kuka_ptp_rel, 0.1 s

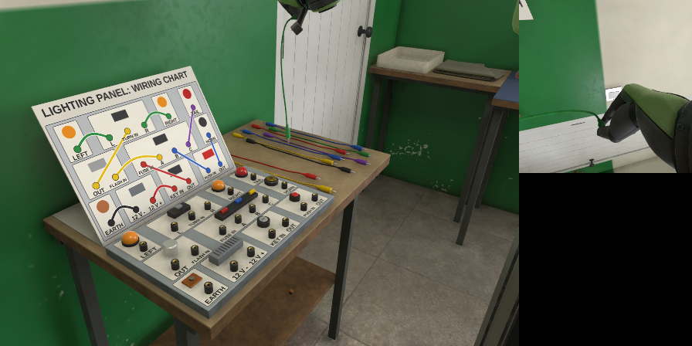R joints -23 84 123 -113 66, 336 -587 1211, -33 -77 -54, 66 -60 45, 0, tips 16 36 125, 16 58 127, 7 45 63, -10 43 56. Torso joints 869. Camera 511 491 1332, -7 -88 -47, -100 8 1

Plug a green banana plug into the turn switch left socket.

GRIP(0.1)
